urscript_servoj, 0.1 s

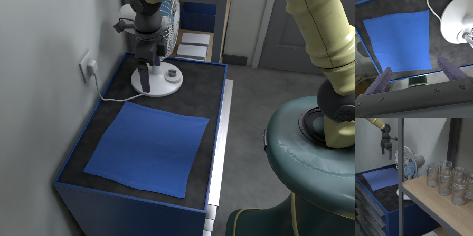R joints 6 30 -6 101 4 49 -13, 537 -83 246, 0 0 -100, 0 -100 0, 110. Torso joints 806. Camera 335 539 780, 13 -66 -74, -98 -20 0
servoj([0.0960, 0.5190, -0.1065, 1.7708, 0.0693, 0.8554, -0.2340])
rq_move(0)
set_torso([0.806])

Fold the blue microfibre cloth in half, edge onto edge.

servoj([0.0959, 0.5201, -0.1064, 1.7701, 0.0693, 0.8553, -0.2338])
rq_move(10)
